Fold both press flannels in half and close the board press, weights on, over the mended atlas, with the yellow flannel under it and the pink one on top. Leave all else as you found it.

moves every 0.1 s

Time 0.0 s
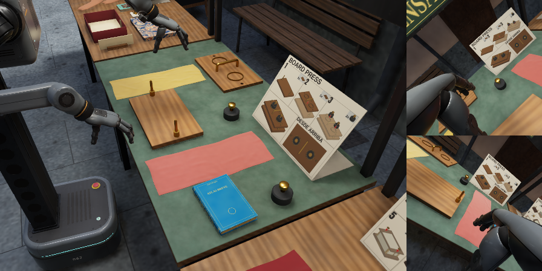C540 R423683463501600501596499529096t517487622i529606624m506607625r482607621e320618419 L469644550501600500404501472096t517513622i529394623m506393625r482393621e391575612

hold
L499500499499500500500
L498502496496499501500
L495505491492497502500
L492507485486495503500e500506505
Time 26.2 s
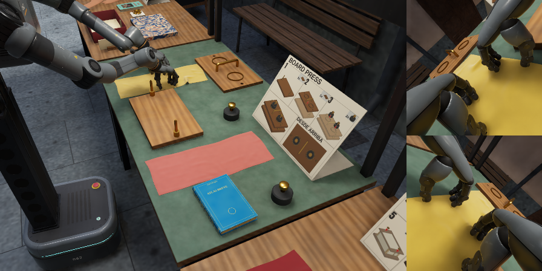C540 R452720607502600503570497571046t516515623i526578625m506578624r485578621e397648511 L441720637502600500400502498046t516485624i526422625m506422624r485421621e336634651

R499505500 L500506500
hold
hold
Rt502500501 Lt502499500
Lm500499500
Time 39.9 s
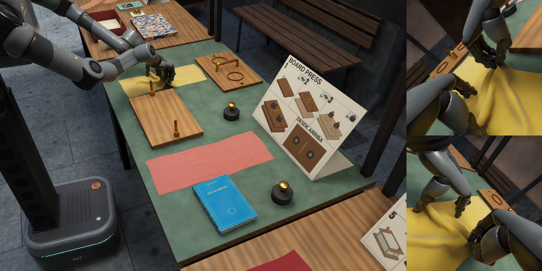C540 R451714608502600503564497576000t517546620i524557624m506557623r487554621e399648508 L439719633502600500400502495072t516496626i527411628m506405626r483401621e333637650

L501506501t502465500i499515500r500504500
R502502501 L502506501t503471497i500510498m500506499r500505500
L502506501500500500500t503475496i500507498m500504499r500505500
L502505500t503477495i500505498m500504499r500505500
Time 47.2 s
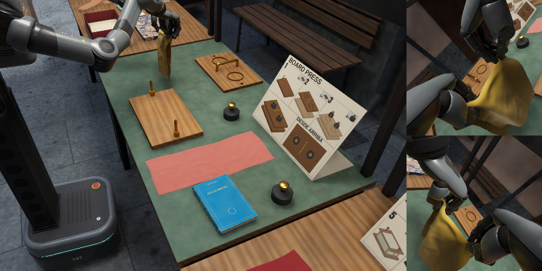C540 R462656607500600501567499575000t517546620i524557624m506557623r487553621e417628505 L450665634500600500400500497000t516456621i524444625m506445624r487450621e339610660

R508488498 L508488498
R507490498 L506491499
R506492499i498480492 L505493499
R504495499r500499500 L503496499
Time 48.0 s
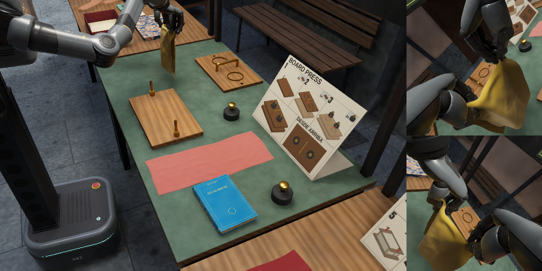C540 R465650606500600501567499575000t517546621i524557624m506557624r487552621e418625506 L454660633500600500400500497000t516456621i524444625m506445624r487450621e343609659

hold
Rm500491496
R500499499r500499500
hold
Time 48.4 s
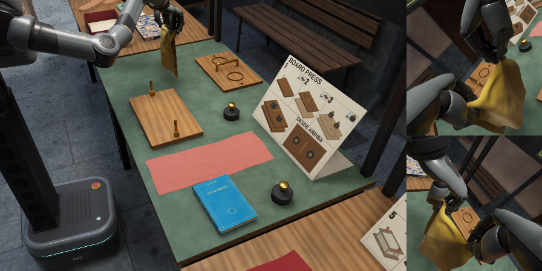C540 R465650606500600501567499575000t517546621i524557624m506557624r487552621e418625506 L454660633500600500400500497000t516456621i524444625m506445624r487450621e343609659

hold
hold
hold
hold
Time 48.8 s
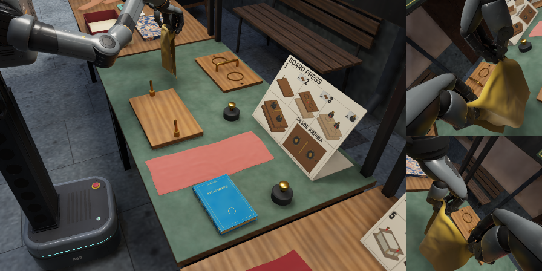C540 R465650606500600501567499575000t517546621i524557624m506557624r487551621e418625506 L454660633500600500400500497000t516456621i524444625m506445624r487450621e343609659

hold
hold
hold
hold
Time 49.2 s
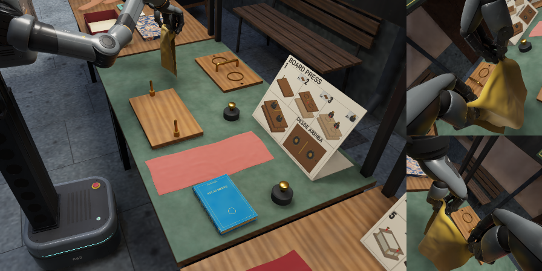C540 R465650606500600501567499575000t517546621i524557624m506557624r487551621e418625506 L454660633500600500400500497000t516456621i524444625m506445624r487450621e343609659

hold
hold
hold
hold
hold
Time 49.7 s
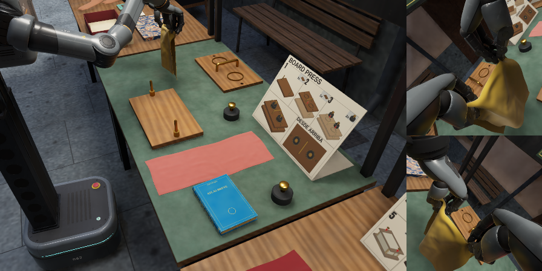C540 R465650606500600501567499575000t517546621i524557624m506557624r487551621e418625506 L454660633500600500400500497000t516456621i524444625m506445624r487450621e343609659

hold
R501500499 L500499499
R502499498 L502499498
R504499495 L504499496
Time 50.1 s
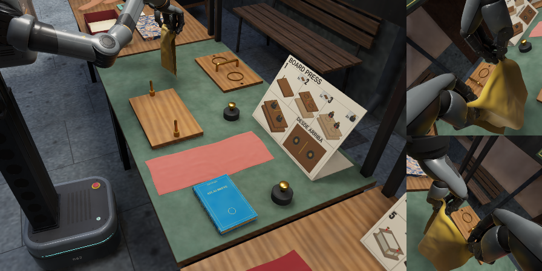C540 R466650606500600501567499575000t517546621i524557624m506557624r487551621e418625506 L455659633500600500400500497000t516456621i524444625m506445624r487450621e343609659

R505499493 L505500494
R507499491 L508499492
R509498490 L510498490
R512498488 L512498488
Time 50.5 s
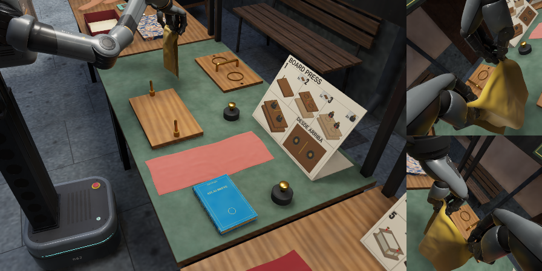C540 R469650602500600501567499575000t517546621i524557624m506557624r487551621e419625504 L458659630500600500400500497000t516456621i524444625m506445624r487450621e347611658

R514498486 L513498487
R515498484 L514498484
R515499482 L514498483
R515499482 L515498483e517500492
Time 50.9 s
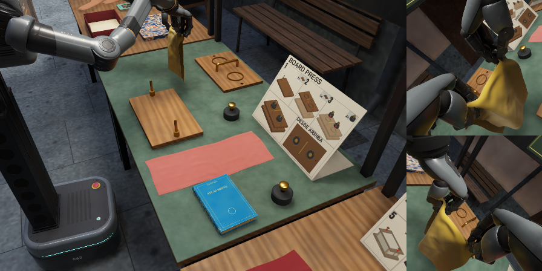C540 R476649595500600501567499575000t517546621i524557624m506557624r487551621e420624500 L465658622500600500400500497000t516456621i524444625m506445624r487450621e354613654

R515499482e504497487 L515497483500500499500
R515499482e503496487 L514498482
R514499482 L513499482
R513499481 L513500481
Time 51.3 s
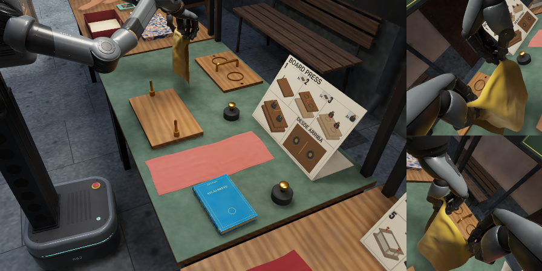C540 R482649587500600501567499575000t517546621i524557624m506557624r487551621e421623495 L471658615501600500400501497000t516456621i524444625m506445624r487450621e361613650

R513500480 L513500481
R513499481 L513500481
R513500480 L512500481
R512500481 L511500481
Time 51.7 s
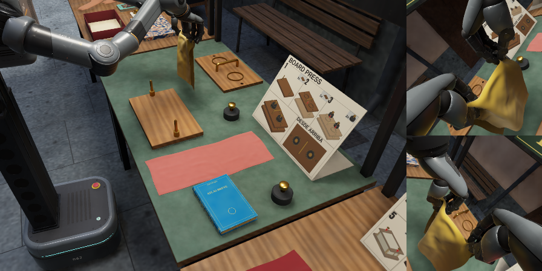C540 R487649579500600501566499575000t517546621i524557624m506557624r487551621e422623490 L476658606501600500400501497000t516456621i524444625m506445624r487450621e368614645

R512500480 L511500480
R512500480 L511501479
R512501480 L511500480
R512500480 L511501480
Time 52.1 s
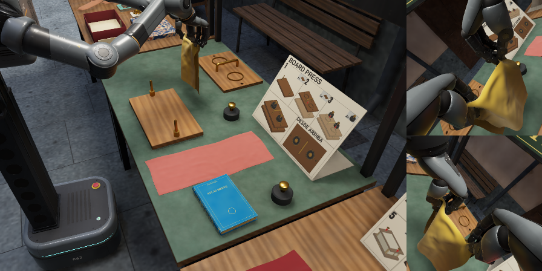C540 R492650571500600501566499575000t517546621i524557624m506557624r487551621e422623486 L481658599501600500400501497000t516456621i524444625m506445624r487450621e374615639

R511500480 L512501480
R511501480 L512501480
R511502480 L511501481
R511502480 L510502480
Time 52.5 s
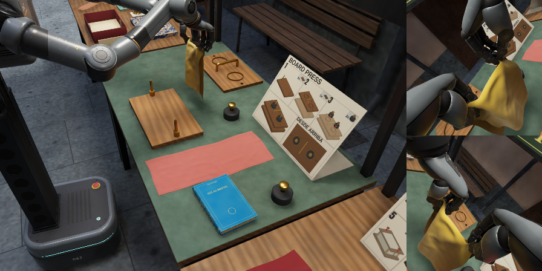C540 R498650562500600501567499575000t517546621i524557624m506557624r487551621e422623481 L486659589501600500400501497000t516456621i524444625m506445624r487450621e380615631

R511502480 L510502480
R511502479 L511502480
R510502479 L511502481e511496483
R510503479 L509505480
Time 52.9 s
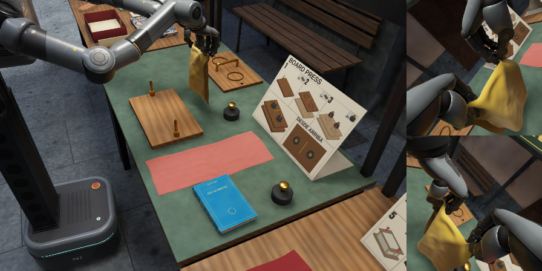C540 R502651553500600501567499575000t517546621i524557624m506557624r487551621e422623478 L491660580501600500400501497000t516456621i524444625m506445624r487450621e385615624

R509506481 L508506481
R503510485 L503511485
R496514489 L497514490
R491517492 L492517493
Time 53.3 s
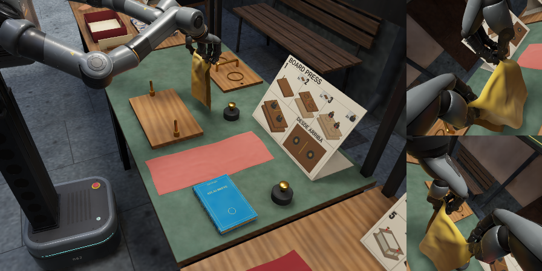C540 R503656547500600501567499575000t517546621i524557624m506557624r487551621e420624474 L492665574501600500400501497000t516456621i524444625m506445624r487450621e387616618

R488518493e492510484 L489518494
R486518493e491510484 L487518494
R486517494 L488518495
R487517494 L489517495
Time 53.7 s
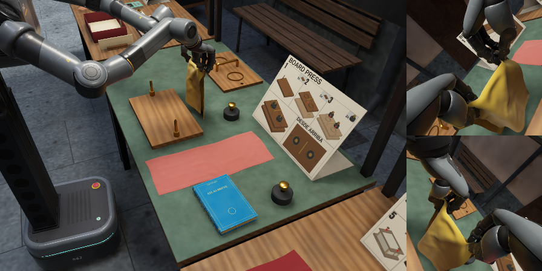C540 R497664544500600501567499575000t517546621i524557624m506557624r487551621e416629468 L487673572501600500400501497000t516456621i524444625m506445624r487450621e385621620

R487518494 L488517495
R486518494 L488517496
R486518493 L487518495
R486516493 L488516495
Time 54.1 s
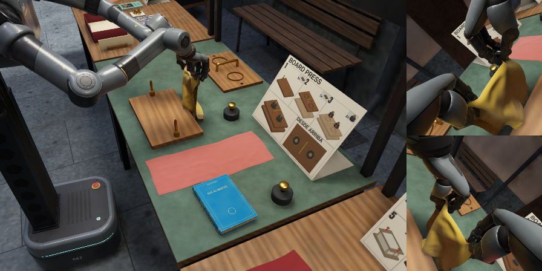C540 R492671542500600501567499575000t517546621i524557624m506557624r487551621e412634463 L482679570501600500400501497000t516456621i524444625m506445624r487450621e382625621

R486516493 L488516495
R486517493 L488516495e495506503
R485517493 L487516495
R486516493 L487515495
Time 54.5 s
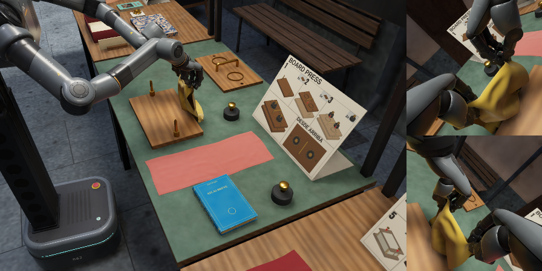C540 R485679538500600501567499575000t517546621i524557625m506557624r487551621e407638458 L476687567501600500400501497000t516456621i524444625m506445624r487450621e380629622

R486516493 L487515495
R485516494 L486514494
R484516494 L486514494
R484515493 L486514495
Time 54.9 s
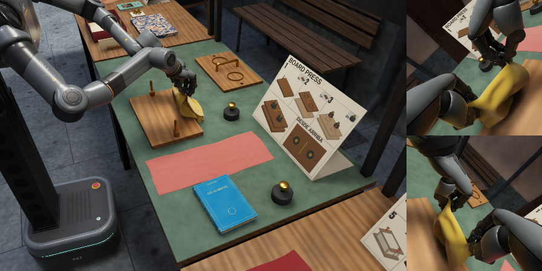C540 R479686536500600501567499575000t517546621i524557625m506557624r487551621e402641454 L471693565501600500400501497000t516456621i524444625m506445624r487450621e377633622

R484515492 L487513495
R484515493 L486513494
R484515493 L486513493
R484515493 L485513493
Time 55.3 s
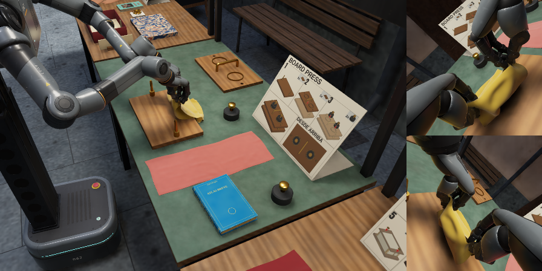C540 R472693533500600501567499575000t517546621i524557625m506557624r487551621e396644449 L465699562501600500400501497000t516456621i524444625m506445624r487451621e374637623

R484514493 L486512494
R483514492 L485513495e495505502
R483514492 L485512494
R483513492 L485511494
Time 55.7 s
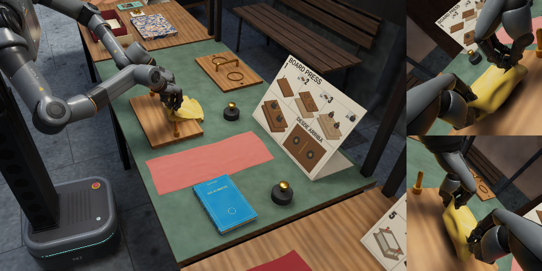C540 R465699529500600501567499575000t517546621i524557625m506557624r487551621e390646445 L458704559501600500400501497000t516456621i524444625m506445624r487451621e371639623

R483513492 L484510493
R482513491 L483509493
R482513491 L484509493
R482512491 L484509493
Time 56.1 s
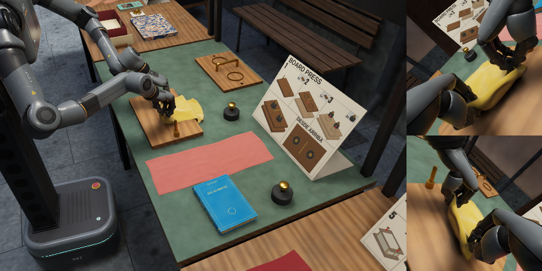C540 R458704526500600501567499575000t517546621i524557625m506557624r487551621e383647441 L452707557501600500400501497000t516456621i524444625m506445624r487451621e368643623

R482511492 L483508493
R482511492 L483507493
R482510492 L482507493
R482509492 L483506493e495503501
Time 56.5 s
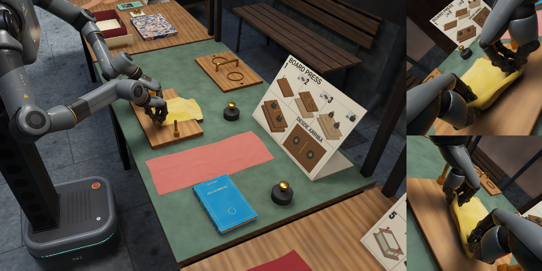C540 R449709522500600501567499575000t517546621i524557625m506557624r487551621e376648438 L444711553501600500400501497000t516456621i524444625m506445624r487451621e364646623

R483508492 L484505493
R484508493 L486504494
R487506494 L488504495
R490504495 L491502496
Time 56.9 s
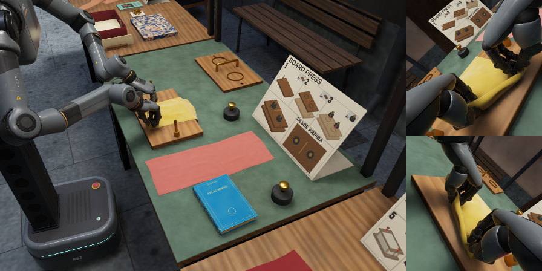C540 R443712520500600501567499575000t517546621i524557625m506557624r487551621e371648435 L438713550501600500400501497000t516456621i524444625m506445624r487451621e362647623

R492503496 L492502497
R494503497 L495502498
R497502499 L497502499
hold
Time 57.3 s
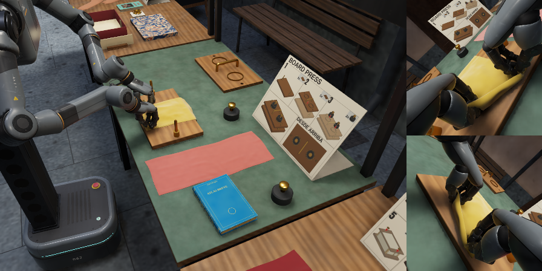C540 R441713519500600501567499575000t517546621i524557625m506557624r487551621e368647434 L437713549501600500400501497000t516456621i524444625m506445624r487451621e361648623

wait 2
Rt504523488i498481492m500492497r500501500 Lt504476488i498519492m500509496r500499500
Rt502510495i499490496m500497498r500504500 L499500500t502489496i499510496m500504498r500495500
Rt500494501i500499499m500502500r499508500 Lt501505501i500500499m500497500r499492500
Rt500488503i500503500m500504501r499508500 Lt500511502i500496500m500495500r499492500
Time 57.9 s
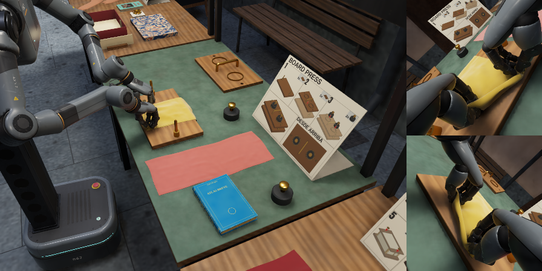C540 R441713519500600501567499575000t517543621i524557624m506558624r487557621e368647434 L436713549501600500400501497000t517458621i524443625m506444624r487445621e361648623

Rt500487503 Lt500512503m500495500r499493500
R499500500t500490502i500504501 Lt500509502i500496500
R499500500i500501500 Lt500503501i500497500
Rt500499500
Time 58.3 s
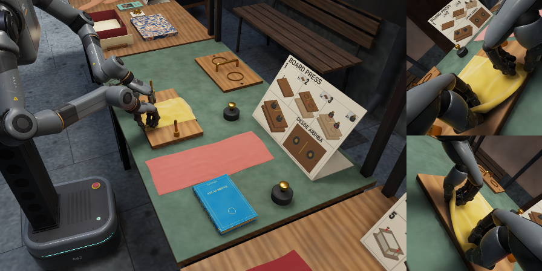C540 R441713519500600501567499575012t517531624i525561625m506560625r486560621e368647434 L436713550501600500400501497012t517468624i525439624m506440624r486440621e361648623

Rt500497500i500504500m500505500r500505500 Lt500504500i501493500m500495500r500495500
R500499500t500497500i500505500 Li501492500
L500499500i501492500
Rr500502500 Lr500498500
